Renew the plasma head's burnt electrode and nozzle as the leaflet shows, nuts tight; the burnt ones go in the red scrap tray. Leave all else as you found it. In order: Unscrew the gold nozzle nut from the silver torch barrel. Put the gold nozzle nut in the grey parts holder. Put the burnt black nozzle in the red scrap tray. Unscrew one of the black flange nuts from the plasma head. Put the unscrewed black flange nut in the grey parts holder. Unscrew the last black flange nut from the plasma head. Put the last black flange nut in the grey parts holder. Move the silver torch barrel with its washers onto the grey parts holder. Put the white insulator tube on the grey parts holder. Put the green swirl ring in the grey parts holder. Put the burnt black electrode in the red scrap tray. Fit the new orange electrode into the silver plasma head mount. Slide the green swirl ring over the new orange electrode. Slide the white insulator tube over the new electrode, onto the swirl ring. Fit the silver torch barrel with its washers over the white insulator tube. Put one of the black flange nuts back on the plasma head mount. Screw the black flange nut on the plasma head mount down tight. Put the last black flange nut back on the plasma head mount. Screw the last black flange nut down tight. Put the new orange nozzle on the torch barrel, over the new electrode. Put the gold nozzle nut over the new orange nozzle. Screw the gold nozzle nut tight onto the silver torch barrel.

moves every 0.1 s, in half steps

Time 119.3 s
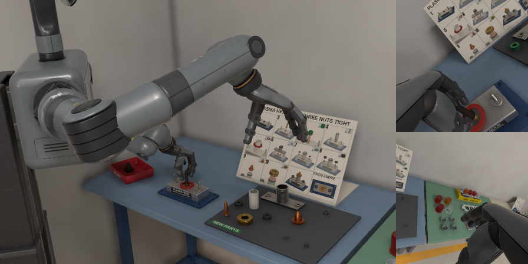C521 R536607510501600500599499516096t517487622i529606623m506607625r482607621e453573439 L477698654501600501434501425020t517471624i525435625m506435625r487460566e376631663

Lt500494500i499506500m500505500
Lt500495500i499506500m500505500
Lt500496500i499506500m500505500
Lt500495500i499507500m500505500
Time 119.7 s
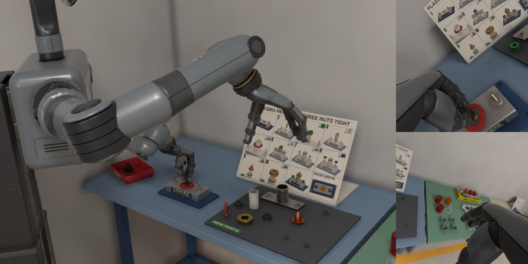C521 R536607510501600500599499516096t517487622i529606623m506607625r482607621e453573439 L477698654501600501434501425008t517466624i524442625m506442625r487460566e376631663

Lt500497500i500504500m500505500
Lt500500499i500501499m500505500
Lt500498500i500503499
Lt501491498i499507498m500502499
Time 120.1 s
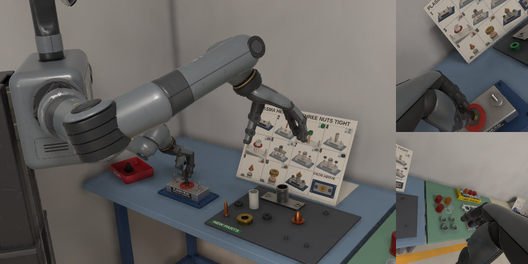C521 R536607510501600500599499516096t517487622i529606623m506607625r482607621e453573439 L477698654501600501434501425005t516466624i524443625m506446625r487460566e376631663

Lt502486496i499510497m500502497r500500497
Lt502486495m500503497
Lr500500497
Lt502488496r500500497
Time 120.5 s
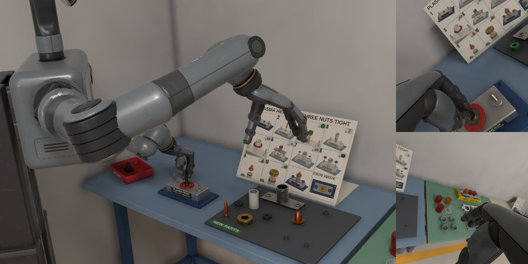C521 R536607510501600500599499516096t517487622i529606623m506607625r482607621e453573439 L477698654501600501434501425003t516464623i524444626m506445624r487460563e376631663

Lr500500497
Lr500500497
hold
Lr500499497e495506493
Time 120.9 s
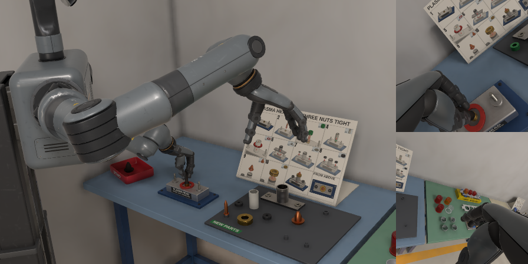C521 R536607510501600500599499516096t517487622i529606623m506607625r482607621e453573439 L477698654501600501434501425003t516464623i524444626m506445624r487460560e376631663

Le485522472
L500498500e480536453
Lr500499499e480538447
Le483538443
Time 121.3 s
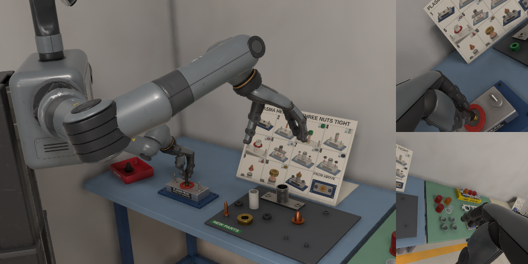C521 R536607509501600500599499516096t517487622i529606623m506607625r482607621e453573439 L477698654501600501434501425003t516464623i524444626m506445624r487459557e372637655

L500500500500498498500e485534446
Lr500499499e492518467
L500500500500500500500
hold
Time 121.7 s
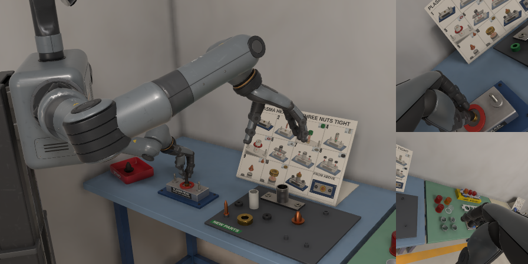C521 R536607509501600500599499516096t517487622i529606623m506607625r482607621e453573439 L477698654501600501435501424003t516464623i524444626m506445624r486458556e371642647

hold
L498488500
L498474500498500502500
L498464500
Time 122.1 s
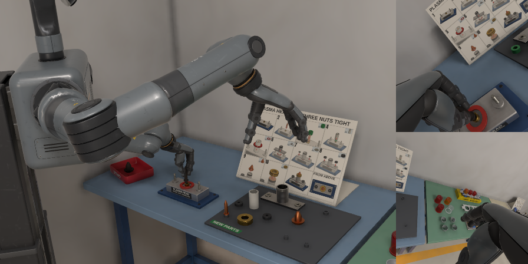C521 R536607510501600500599499516096t517487622i529606623m506607625r482607621e453573439 L477695654500600500435500424003t516463623i524444626m506445624r486458556e370641648

L496456503500498500500i499510496
L480458518500490500500t503486495i499511496m500504498
L462468533500482500500t503487496i499510497m500503499
L443480549500476500500t503488497i499509497
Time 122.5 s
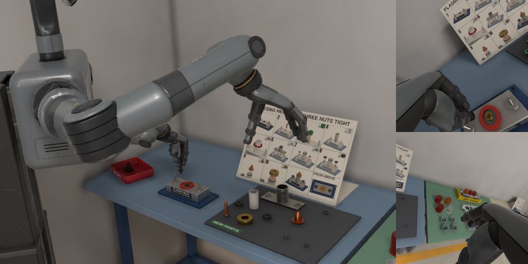C521 R536607509501600500599499516096t517487622i529606623m506607625r482607621e453573439 L471687659501600500442500418002t516463623i524444626m506445624r486458556e367639648

L430486560500472502500
L426492563500470502500e448474483
L426498563502470500500i499510496e450474482
L426502563502470500500t503486495m500504498e454476478
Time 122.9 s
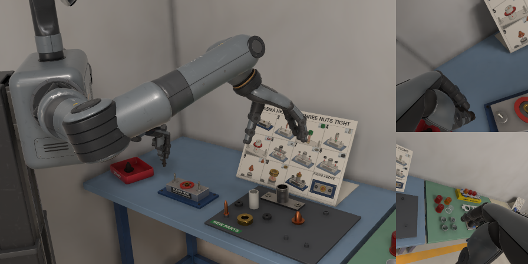C521 R536607510501600500599499516096t517487622i529606623m506607625r482607621e453573439 L454686673501600500462500408003t516464624i524444626m506445624r486458556e355634644

L425502565500470500500i499511496e459480475
L428504563500470500500t503485495m500505498e465482475
L426508563502470500500t503485495i499512496
L425512565502470502500t503486495i499511496m500504498
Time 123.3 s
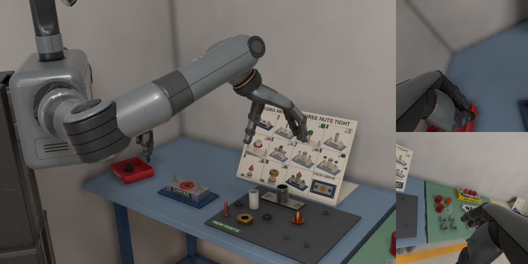C521 R536607510501600500599499516096t517487622i529606623m506607625r482607621e453573439 L438687688501600500484500401002t516463624i524444626m506446624r486458556e347630638

L426514563500470502500t503489496i499510496m500503498
L430522560500472500500t503487496i499511496e486492484
L439528555502474500500t503487496i499510496m500503499
L459528537502480502500t503488496m500502499
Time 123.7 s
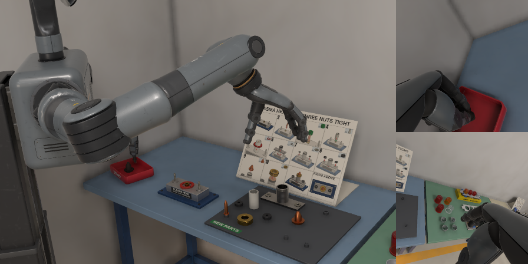C521 R536607510501600500599499516096t517487622i529606623m506607625r482607621e453573439 L423692700501600500504500400002t516463624i524444626m506446624r486458556e344629634

L480526516502488500500t503486496m500503499
L493516505t503485495i499511496m500504498
hold
hold
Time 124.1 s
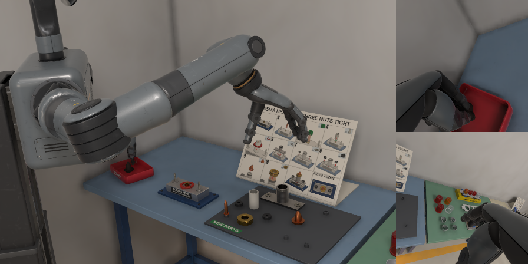C521 R536607509501600500599499516096t517487622i529606623m506607625r482607621e453573439 L422695701501600500508500400002t516463624i524444626m506446624r486458556e345630633

Lt503489496i499510496m500503499
L502500498
L507510495
L509524491t503488496i499510497m500502499
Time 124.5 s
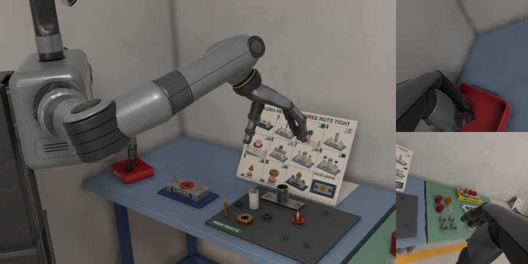C521 R536607510501600500599499516096t517487622i529606623m506607625r482607621e453573439 L423697700501600501508501400002t517464623i524444625m506446624r486458556e345631633

L507544493
L502554496e514514500
L500548498
L500528502500500500500t503486496i499511496m500503499
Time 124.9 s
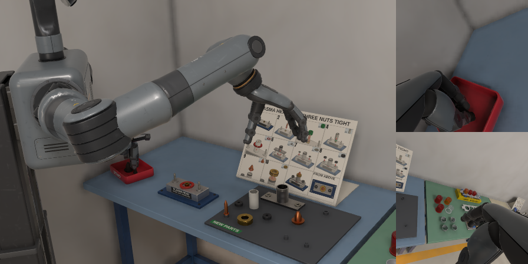C521 R536607510501600500599499516096t517487622i529606623m506607625r482607621e453573439 L423707700500600500508500400002t517464623i524444626m506446624r486458556e348634633

L500514500
hold
Lt503485495m500504498
Lt503484494i499512495
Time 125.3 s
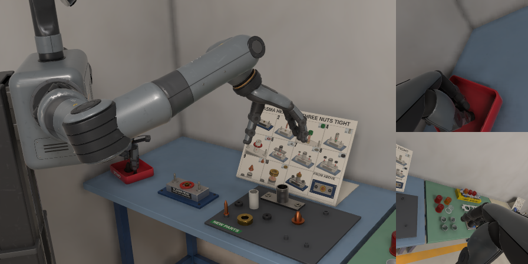C521 R536607509501600501599499516096t517487622i529606623m506607625r482607621e453573439 L424708700501600500508500400002t516463624i524444626m506446624r486458556e349634632

Lt502488496i499509496m500503498
L500500500t501496499i500503499m500501500
L500498500t500501500i500499500m500499500
Lt500502500i500499500m500498500
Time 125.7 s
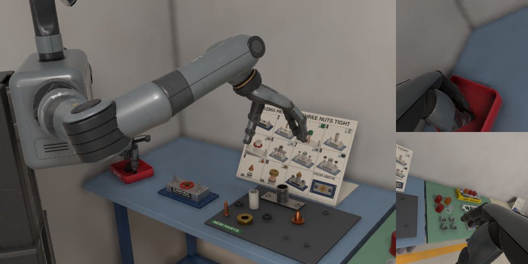C521 R536607509501600500599499516096t517487622i529606623m506607625r482607621e453573439 L423707700500600500508500400005t516465624i524442626m506445624r486458556e348634632

Lt500502500i500498500m500498500
Lt500502500i500498500m500497500
Lt501505500i501493500m500494500r500501502
Lt501508500i501490499m500490500r500501505
